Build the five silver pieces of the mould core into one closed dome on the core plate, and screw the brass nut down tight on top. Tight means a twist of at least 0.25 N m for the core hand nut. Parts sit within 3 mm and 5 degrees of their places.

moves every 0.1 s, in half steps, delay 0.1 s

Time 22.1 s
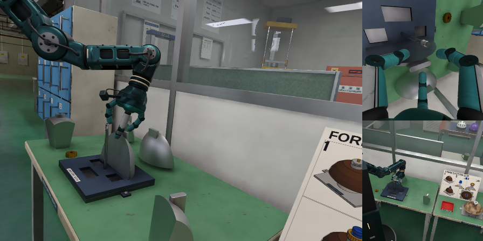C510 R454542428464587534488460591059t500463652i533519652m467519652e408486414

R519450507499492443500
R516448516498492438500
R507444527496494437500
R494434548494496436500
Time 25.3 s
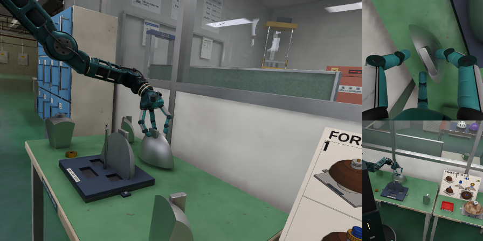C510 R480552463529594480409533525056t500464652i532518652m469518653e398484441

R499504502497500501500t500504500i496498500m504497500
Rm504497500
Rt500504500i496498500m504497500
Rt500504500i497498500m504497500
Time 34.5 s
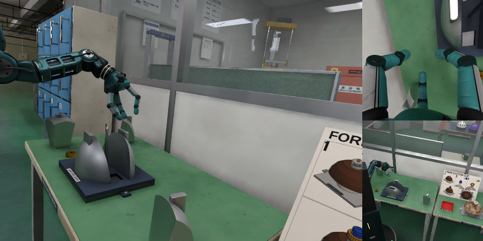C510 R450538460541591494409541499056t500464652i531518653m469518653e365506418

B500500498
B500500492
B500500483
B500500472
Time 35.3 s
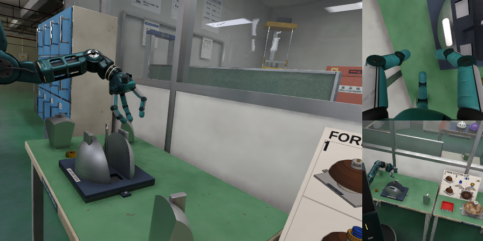C510 R459538447540591489409541510056t500464652i531518653m469518653e368506416

B500500433
R501500498 B500500428
B500500424
B500500420
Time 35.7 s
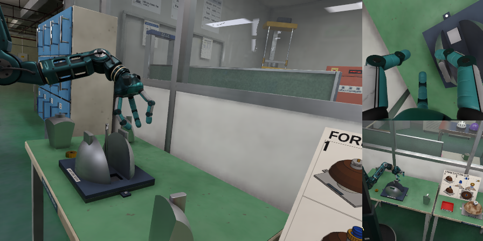C510 R469538424537591481413541528056t500464652i531518653m469518653e374506412

B500500417
B500500415
B500500414
B500500414
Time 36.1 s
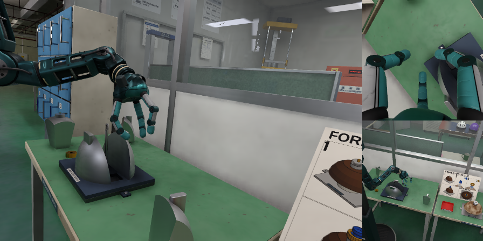C510 R475538393531591473422541548056t500464652i531518653m469518653e379506405

B500500416
B500500419
B500500422
B500500426
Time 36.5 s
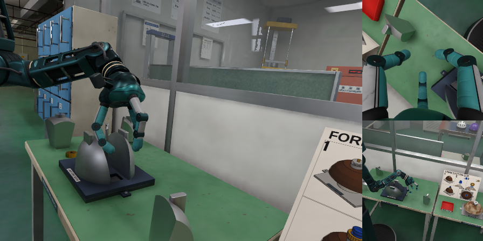C510 R473538363524591467436541565056t500464652i531518653m469518653e383506397

B500500432
B500500439
B500500446
B500500454
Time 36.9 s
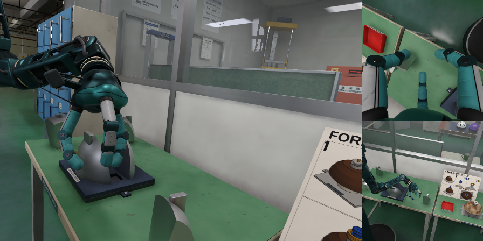C510 R467538339517591463449541576056t500464652i531518653m469518653e385506389

B500500463
R501500503 B500500472
B500500480
B500500489
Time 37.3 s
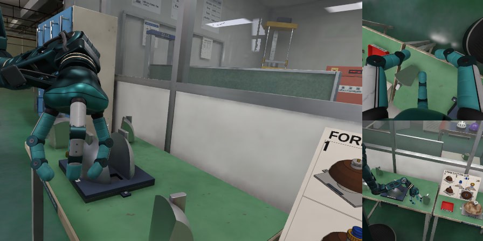C510 R462538328513591461457541581056t500464652i531518653m469518653e385506385

R501500503 B505500497
B517500501
B534500501
R508502502 B547500500
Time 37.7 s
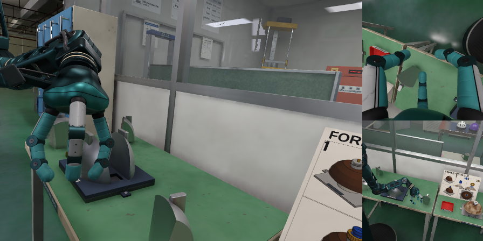C510 R464537328513591461458541581056t500464652i531518653m469518653e388506386

B555500500
B555500501
B548500501
B535500500
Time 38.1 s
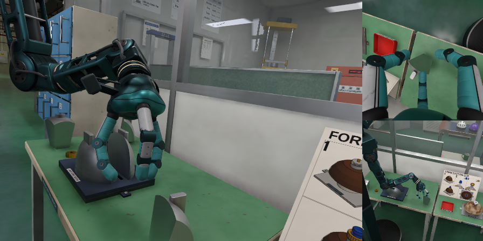C510 R487538335512591461458541581056t500464652i531518653m469518653e408506392

B519500500
hold
hold
hold
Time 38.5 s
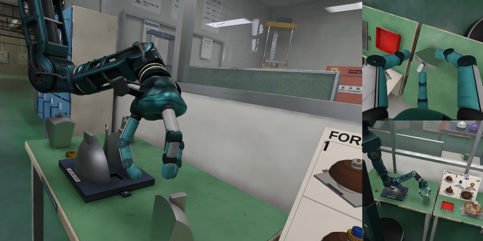C510 R493538337513591461458541581056t500464652i531518653m469518653e417506395

hold
hold
hold
hold
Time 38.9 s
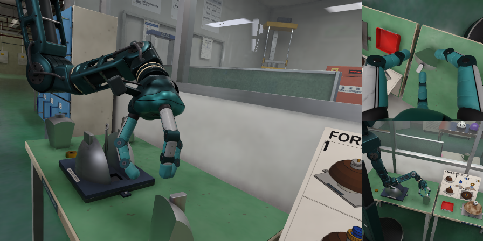C510 R493538337513591461458541581056t500464652i531518653m469518653e417506395

hold
hold
hold
R511506504504500512500t500503500i496498500m504498500
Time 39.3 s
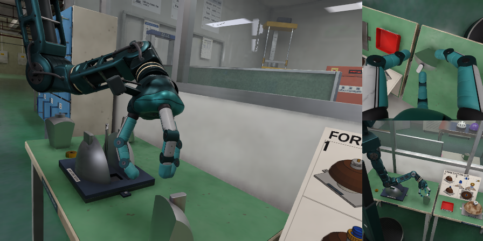C510 R492537337513591461458541581056t500464652i531518653m469518653e417506395

R522510511508500526500t500504500i495497500m505497500
R534514518511500539500t500504500i496498500
R538518525515502549500t500504499i494497498m506497498
R541520525516502551500t500513496i484491493m516491493
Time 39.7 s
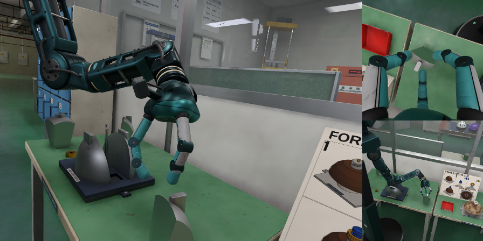C510 R497540340494594467451526583046t500468652i527516653m473516653e427503393

R536524522517502550500t500500501i501500500m499500500
R524530514512502538500
R512536507507502523500t500494502
R502538504504500509500
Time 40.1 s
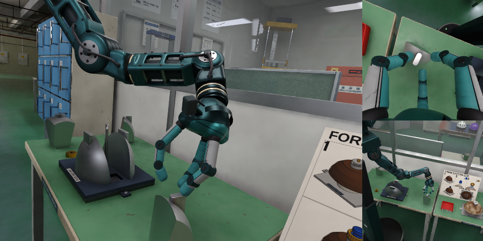C510 R502546344463590476448502586041t500470653i525514652m475514652e449491389

R499532502
R499520502
hold
hold
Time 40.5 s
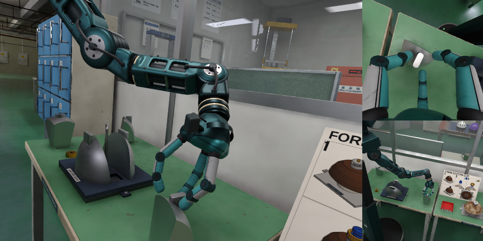C510 R502551344462589477448500586045t500469652i526515652m474515652e452488388

hold
Rt500503500i498499500m502499500
R499502497t500505500i496498500m504498500
hold
R500498500t500505500i496498500m504498500
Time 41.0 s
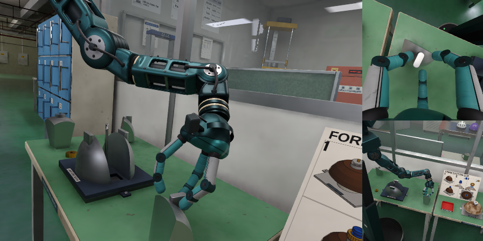C510 R502551344462589477448500586040t500472652i525514652m475514652e452488388

Rt500505500i496498500m504498500
Rt500505500i496498500m504498500
Rt500499500i496498500m504498500
Ri496498500m504498500
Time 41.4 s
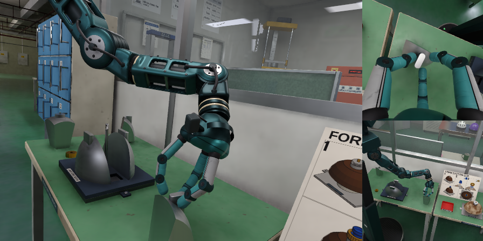C510 R502551344462590477448500586030t500478653i520512652m480512652e452488388

Ri496498500m504498500
Ri496498500m504498500
Ri496498500m504498500
Ri496498500m504498500
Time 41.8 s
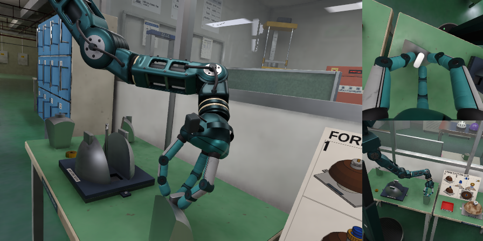C510 R502551344462590477448500586025t500475653i516509652m484509652e452488388

Ri496498500m504498500
R500500500i496498500m504498500
Ri496498500m504498500
Ri496498500m504498500
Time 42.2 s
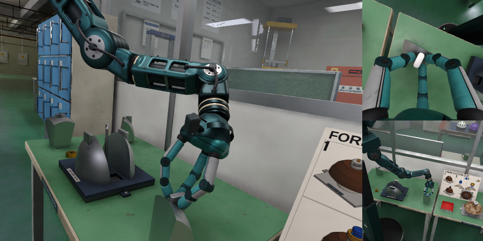C510 R502551344462589477448500586018t500475653i512507652m488507652e452488388

Ri496497500m504497500
Ri496497500m505497500
Ri495497500m505497500
Rt500513495i485491490m515491490
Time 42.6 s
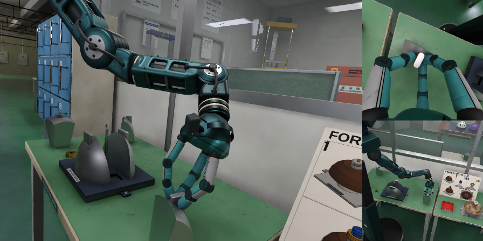C510 R502551344462590477448500586012t500475653i508504653m493504653e452488388

Rt500526487i471484474m528484474
Rt500533479i463479459m537479459
R500496500t500531480i464479461m536479461
R500480500t500532481
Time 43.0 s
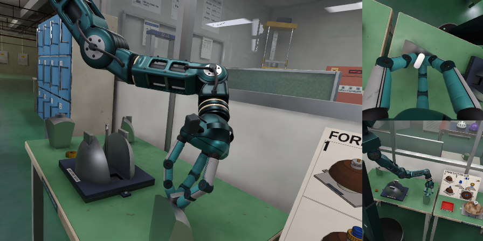C510 R502551344462589477448500586005t500479651i505503652m495503652e452488388

R497460505
R486448527499492497500
R474444555500482496500
R458444585500472496500
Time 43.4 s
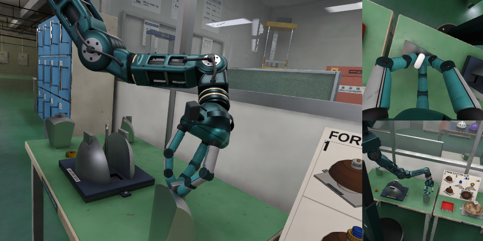C510 R502545346463590476447500585005t500479651i505503652m495503651e449490389

R450444603499468495500
R444448613499464495500
R441450614499462495500
R440452616499460495500
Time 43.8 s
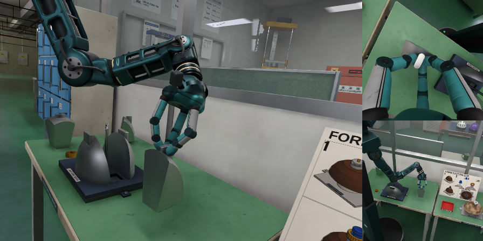C510 R492534365474591468429504570005t500479651i505503651m495503651e432501399

R440452616499460495500
R438452615500460493500
R435452612499460490500
R431452610497458489500
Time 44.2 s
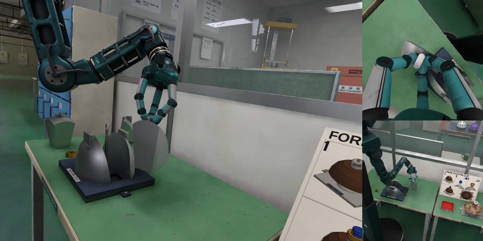C510 R480524389489592462412509547005t500479651i505503651m495503651e416506405

R431454610497456489500
R430454609496454488500
R428456608494452487500
R424462604494450487500
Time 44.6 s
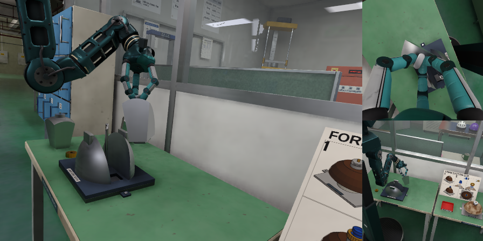C510 R466514412510590458403519516005t500479651i505503651m495503651e404507406

R417472599493446489500
R405488588492444490500
R397504574490444494500
R395520554488444500500
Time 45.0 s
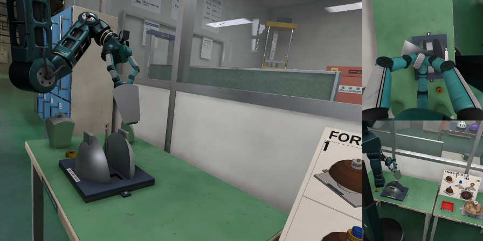C510 R449509432534586462406527478005t500479651i505503651m495503651e399508403

R398530537486446508500
R426538514484456523500
R458542500483468536500
R485558493486480536500
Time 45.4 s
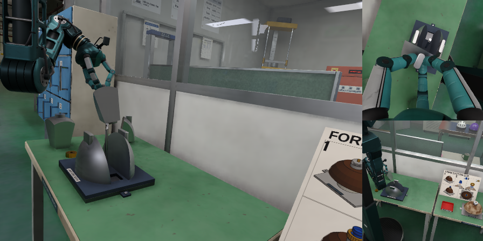C510 R430514440543584468420519442005t500479651i505503651m495503651e400508395

R498572492491490527500
R501572494496496514500
R499560497500500507500
R498536499
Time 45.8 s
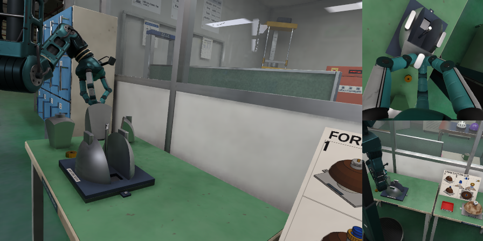C510 R428528438529589464425498434005t500479651i505503651m495503651e399507388

hold
hold
hold
hold
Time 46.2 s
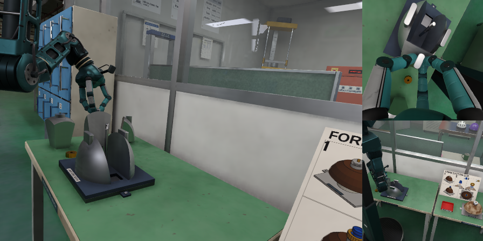C510 R428533438528589464424498435005t500479651i505503651m495503651e399506386

hold
R504514493500500496500
R510532487
R511544486
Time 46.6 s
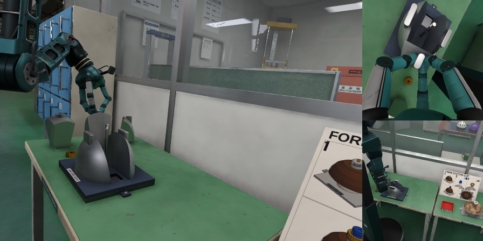C510 R429535437529589464424499435005t500479651i505503651m495503651e399506385

R507546488501500498500
R503540495
R501530498
R499522502
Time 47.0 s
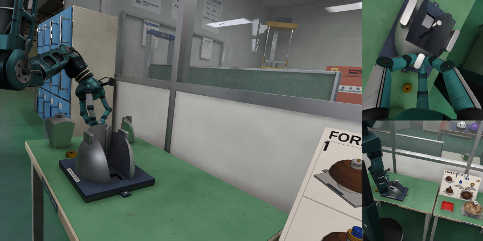C510 R430544435530589465424500435005t500479651i505503651m495503651e398505379

R500516500
R500514500
R500512500
R500506500
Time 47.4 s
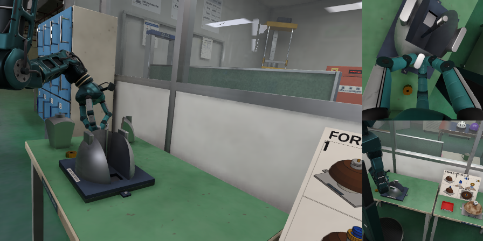C510 R430548435530589465424500435005t500479651i505503651m495503651e398505378

R500502500
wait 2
Rt500517492i479488484m521488484
Rt500499500i499500500m501500500
R501500498i501500500m499500500
R501496498t500499500i501500500m499501500
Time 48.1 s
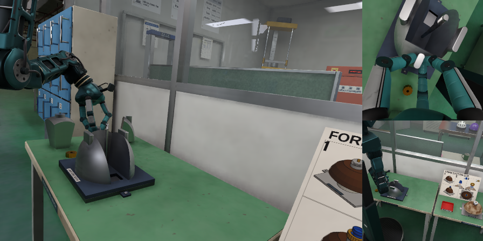C510 R430548435530589465424500435008t500477651i506504652m494504652e398505378

R503482499t500499499i501500499m499500499
R502466501t500499499i501501499m499501499
R503456511513496498500t500491500i511507499m489506499
R505456522528494496500t500487501i519511500m479512499
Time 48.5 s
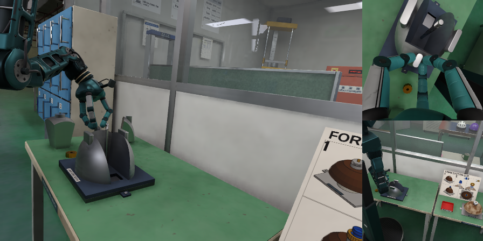C510 R430544435530589466424500434013t500475651i508505652m491505652e398505379

R509460536545490495500t500490501m481511500
R512466549558486493500t500497501i510506501m490506501
R516470563566484491500t500502501m498501501
R517472576566484491500t500503501
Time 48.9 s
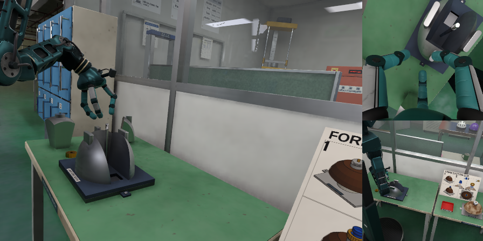C510 R433536445536593500431527433048t500464652i526515652m473516652e398502370

R517472596566484491500t500504500
R516476613565484492500t500504500
R517484627558482497500
R516492633545482503500
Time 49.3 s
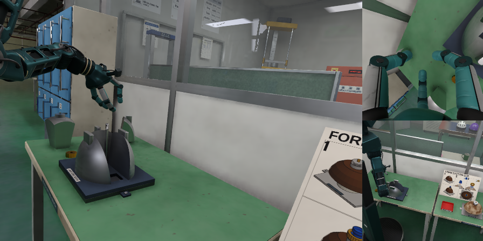C510 R436530466538581545440559446045t500469653i526515652m474515652e394500365

R514502637529484510500
R512514635513486517500
R511526630492488525500
R508532623473488533500
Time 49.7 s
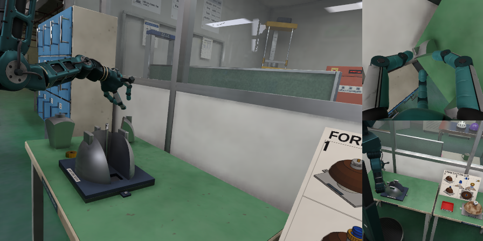C510 R438531495525575561440562450044t500470653i526515652m474515652e394506384

R504532605458488538500
R505528585450488540500
R504522559455488536500
R503514537464492529500
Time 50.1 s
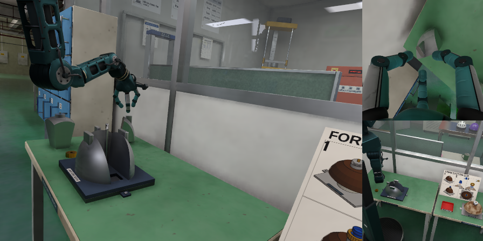C510 R439538514499593537433526431044t500470653i526515652m474515652e404506417

R501506517478496517500
hold
hold
R499500497500500500500
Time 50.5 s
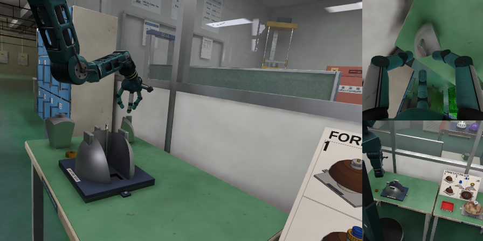C510 R439540517488596524433510427044t500470653i526515652m474515652e411501431

hold
hold
R503502507492498505500
R504506512484496511500
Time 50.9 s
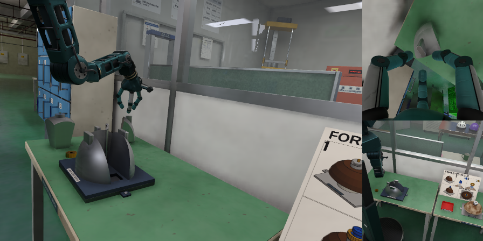C510 R439540517487596523433509426044t500470653i526515652m474515652e411501431

R507510520473494521500
R506514525465494528500
R506514525464492529500
R505518522466492529500
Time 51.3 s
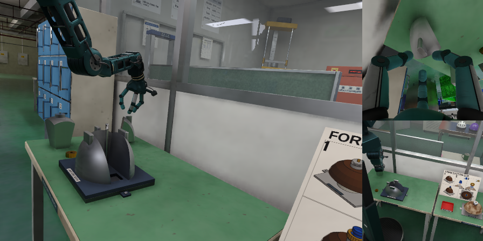C510 R439542521471596502437483425044t500470653i526515652m474515652e417494444

R503522514473494521500
R503528507483496513500
R501534498
R501532498499500502500
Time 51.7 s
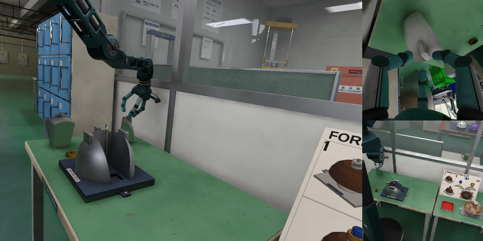C510 R440547523458590485444462427044t500470653i526515652m474515652e426479459

R499524497
R500510500
hold
hold
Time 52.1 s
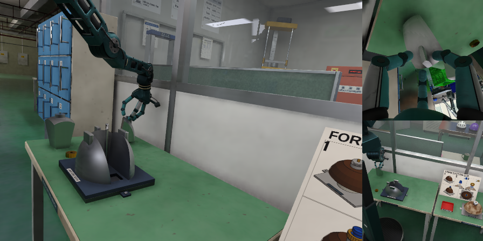C510 R440551523458589485444461427044t500470653i526515652m474515652e427477460

Rt500501500
R499502502t500505500i496498500m504498500
R499502502498500499500t500505500
Rt500506500i496498500m504498500
R499500502t500505500i496498500m504498500
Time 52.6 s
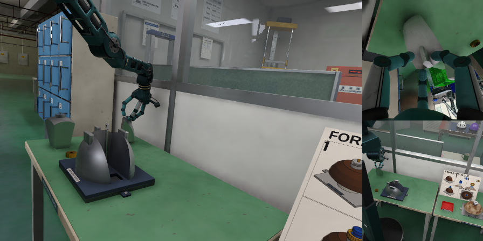C510 R440551523458590485444461427038t500474653i524514652m476514652e427476461

Rt500505500i496498500m504498500
Rt500505500i496498500m504498500
Rt500505500i501500500m504498500
Rt500505500i501501500m504498500
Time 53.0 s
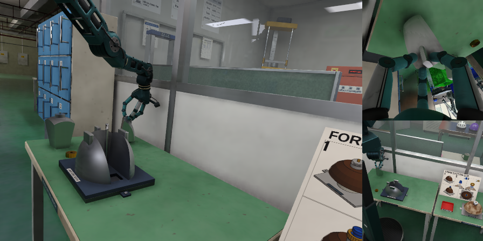C510 R440551523458590484444461427027t500480653i520512653m480511652e427476461

Rt500505500m504498500
Rt500505500m504497500
Rt500505500m504497500
Rt500505500m504497500
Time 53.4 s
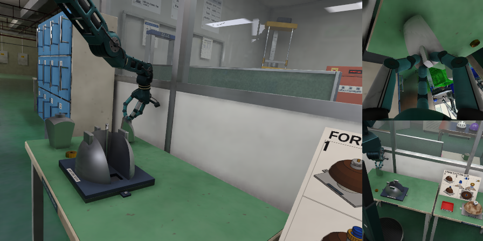C510 R440551523458590485444461427021t500487653i522512653m485509653e427476461

Rt500506500m505497500
Rt500506500m505497500
Rm505497500
Rm505497499
